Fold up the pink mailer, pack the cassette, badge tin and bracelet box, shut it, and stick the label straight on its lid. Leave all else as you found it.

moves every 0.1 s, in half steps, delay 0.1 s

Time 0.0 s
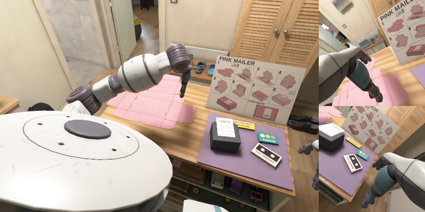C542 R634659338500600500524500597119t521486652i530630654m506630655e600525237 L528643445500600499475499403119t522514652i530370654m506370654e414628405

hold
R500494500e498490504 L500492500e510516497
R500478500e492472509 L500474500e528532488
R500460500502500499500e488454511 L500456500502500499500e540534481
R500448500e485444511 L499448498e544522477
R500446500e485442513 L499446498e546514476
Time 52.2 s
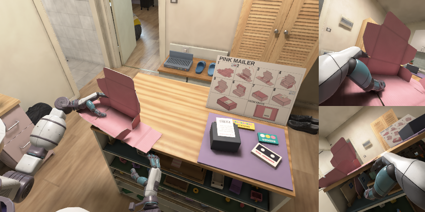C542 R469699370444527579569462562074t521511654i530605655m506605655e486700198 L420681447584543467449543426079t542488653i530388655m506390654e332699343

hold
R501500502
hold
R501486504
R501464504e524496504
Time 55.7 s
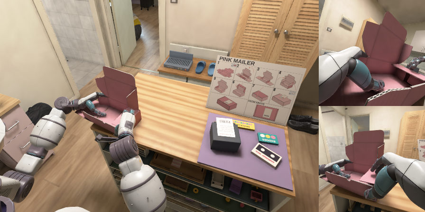C542 R447666403462578550535462586076t522511654i530605655m507609654e509703275 L420681448585542467450543425077t540486653i529387654m506390654e332699343

R500514500476482476500m499496501
R503512498483476478500m499495501
R506510495487472480500m499493500
R509510493488472481500m499492500
R509510493491470482500m499491499
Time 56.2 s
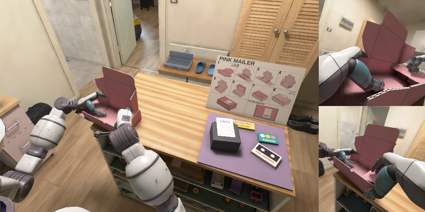C542 R447667401473590533509468594076t522511654i530605655m506608655e522693286 L420681448585542467450543425077t541486653i529388655m506390654e332699343

R510508497494468482500m499492499
R514510499495468484500
R516512500497468487500m500493499
R517512502499468488500
R515512503499468488500
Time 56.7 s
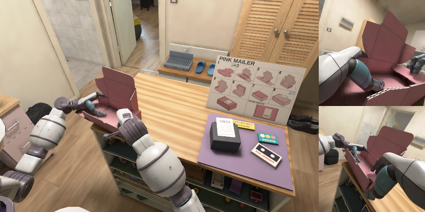C542 R450669400479594526476469592074t522511654i529605655m505605654e535683288 L420681448585542467450543425077t540486653i529388655m506390654e332699343

R512510503498476491500
Rm500496500
Rm500497500
hold
hold
R508512507497490500500t500503500i500497500m500499501
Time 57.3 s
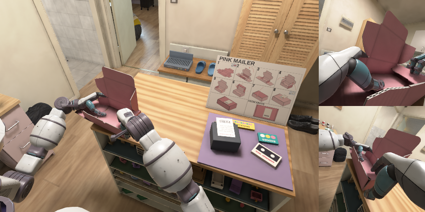C542 R451669400480595524465470589073t522511654i529605655m506603654e539679289 L420681448585542467450543425076t541486653i529388655m506390654e332699343

R511516514499478496500t500504500i500496500m500500501
R516518520502470493500t500504500i500496500
R517516522502468493500t500504500i500496500
R519516524502468493500t500504500i500495500m500499500
R519514524502470493500t500504500i500495500
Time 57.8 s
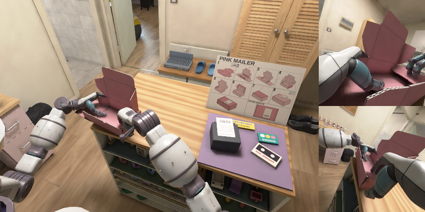C542 R453671404480595523444470577066t522515654i529600655m506605655e545672291 L420681448584542467449543425076t540486653i529388655m506390654e332699343

R515514522497470492500t500504500i500495500
R512512519490472490500t500503500i500500499
R510510520487474487500t499503500i500501500
R509512518486474486500t499503500
R506510513486478486500t500504500m500501500
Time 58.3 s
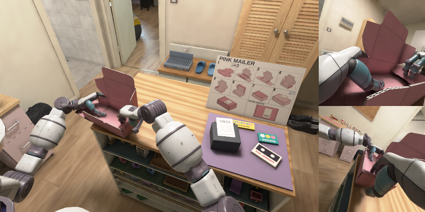C542 R455674408484598514422479560060t521520654i530598655m506604655e546664302 L420681448584542467449543425076t541486653i529388655m506390654e332699343

R502510509487486487500t500504500i500499500
R499510506489492486500t500504500
R498510504489494486500t500503500
R498510507491496489500t500503500
R501514507495498494500t500503500
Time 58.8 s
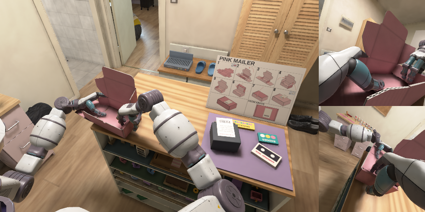C542 R455676409496600503415495552056t522525654i530599655m506604655e544659312 L420681448584542467449543425076t541486653i529388655m506390654e332699343

R502516509498500497500t500503500
R502516509t500503500
R503514508t500503500
Rt500503500
R505506503497500500500t500504500
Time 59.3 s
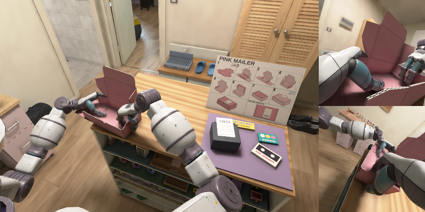C542 R455678410498600502414497551051t522530654i530599655m506604655e543659312 L420681448584542467449543425077t541486653i529387654m506390654e332699343

hold
Rt500503500
R505504503t499503500
Rt499503500
R505504503t500503500i500499500
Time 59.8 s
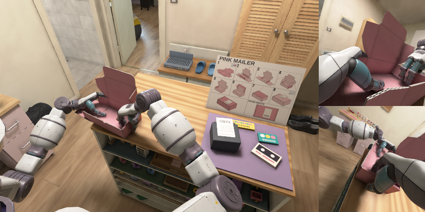C542 R455678410499600502414498551046t521536654i530599655m506604655e543659312 L420681448584542467449543425077t540486653i529387654m506390654e332699343

R504502502t500503500i500499500
R506502501t500503500
Rt500503500i500499500
R505502503t500503500i500499500
R505502503t500503500i499500500
R507502502t500500499i500499500m500499500
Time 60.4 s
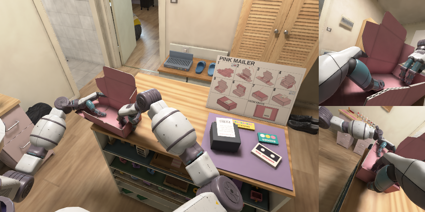C542 R456678410499600502414498551043t522539654i530601655m506604655e544659312 L420681448584542467449543425077t541486653i529387654m506390654e332699343

R506500501t501510496i500491499m500496499
Rt501515495i500487499m500494499
Rt501510497i500490499m500496499
R504500502t501510497m500497500
R502498503t501511497i500495500m500498500
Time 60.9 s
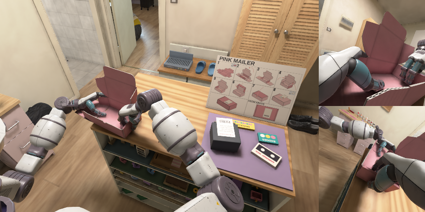C542 R457678409499600501414498551031t522545652i530594654m506599654e544659311 L420681448584542467449543425077t540486653i529387654m506390654e332699343

R502498503t501512497i499494500m500497500
Rt501512496i499493499m500497500
R502498503t501514495i500492498m500496499e505492503
Rt501515495i500492498m500496499
Rt501515495i500492499
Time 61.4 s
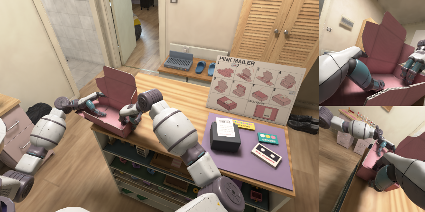C542 R458678409499600501414498551023t523549651i530590654m506594653e545658311 L420681448584542467449543425077t541486653i529387654m506390654e332699343

Rt500515495m500498500
Rt501517494i500491499m500498500
Rt501518493i500490498m500497500
Rt501519493i500489498m500497500
R497502505t501520492i500488497
R497504505t501521492i500487498m500497500
R498506504t501522491i500487497m500497499
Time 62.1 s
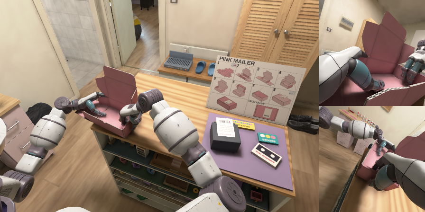C542 R458678409499600501414498552020t522550652i530589654m506591653e545658311 L420681448584542467449543425077t540486653i529387654m506390654e332699343

Rt501523491i500486497m500496499
Rt501523490
hold
hold
hold
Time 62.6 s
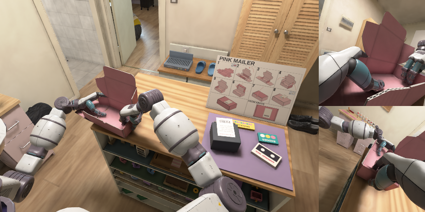C542 R458678409498600502414498552018t522551652i530588654m506589653e545658311 L420681448584542467449543425077t540486653i529387654m506390654e332699343

hold
hold
R494514505
R495522504
R497522505
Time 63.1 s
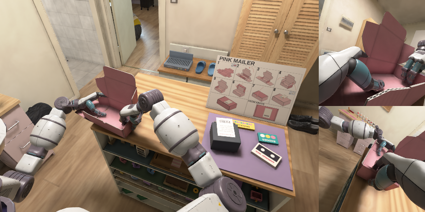C542 R458678409498600502414498552017t522551651i530588654m506589653e545658311 L420681448584542467449543425077t540486653i529387654m506390654e332699343

R495520507497500500500
R495518507
R495514507
R497512505
R495510507
R495506507
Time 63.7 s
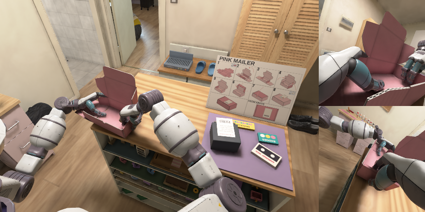C542 R458678409498600502415498552016t522551651i530587654m506589653e545658311 L420681448584542467449543425077t540486653i529387654m506390654e332699343

R495504507
hold
hold
Rt502522491i499488497
hold
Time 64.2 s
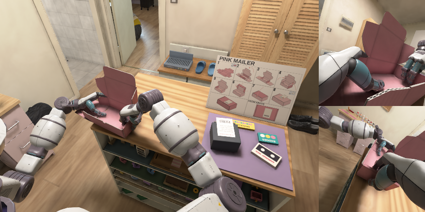C542 R458678409499600502415498552016t522551651i530587654m506588653e545658311 L420681448584542467449543425077t540486653i529387654m506390654e332699343

R497512505
R497520505
R495522507
R495520507
R495518507
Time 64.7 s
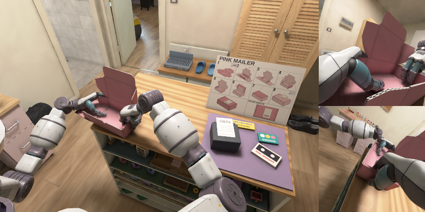C542 R458678409498600502415498552015t522552651i529586653m506588653e545658311 L420681448584542467449543425077t540486653i529387654m506390654e332699343

R495514507
R495512507
R495510507
R495506507
R495504507
hold
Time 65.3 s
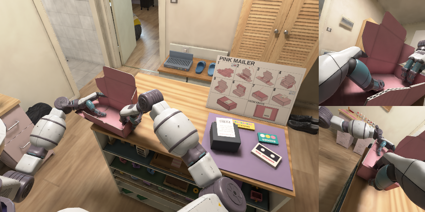C542 R458678409499600502415498552015t522552651i529586653m506588653e545658311 L420681448584542467449543425077t540486653i529387654m506390654e332699343

hold
hold
hold
R495514507
R495522507
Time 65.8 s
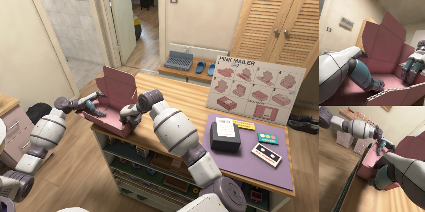C542 R458678409499600501415498552014t522552651i529586653m506588653e545658311 L420681448584542467449543425077t540486653i529387654m506390654e332699343

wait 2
R495516507
R495514507
R495512507
R495508507
R495506507
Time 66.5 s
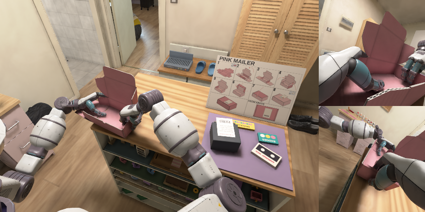C542 R458678409499600502415498552014t522552651i529586653m506588652e545658311 L420681448584542467449543425077t540486653i529387654m506390654e332699343

R495504507
hold
hold
hold
R497504505502500506500
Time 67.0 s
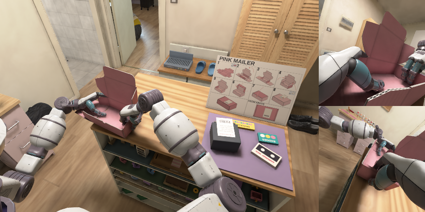C542 R458678409499600501415498552014t522552651i529585653m506587652e545658311 L420681448584542467449543425077t540486653i529387654m506390654e332699343

R497506505506498513500
R498506504508498517500
R498506504508500517500
R497506505508500517500
R497506505510498515500
